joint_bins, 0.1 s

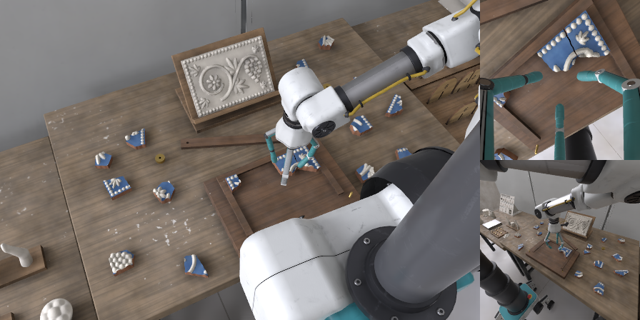R joints 83 49 -123 128 60 -64 -118, 402 -168 93, 1 0 -100, -90 -43 -1, 63, tips 0 -38 200, 33 19 199, -33 18 200. Torso joints 536. Base. Camera -75 159 997, 50 -21 -84, -38 -93 0

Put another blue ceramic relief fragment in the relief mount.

128 128 128 128 128 128 128 102 128 128 128 128 128 128 128 128 128 128 128 128 128
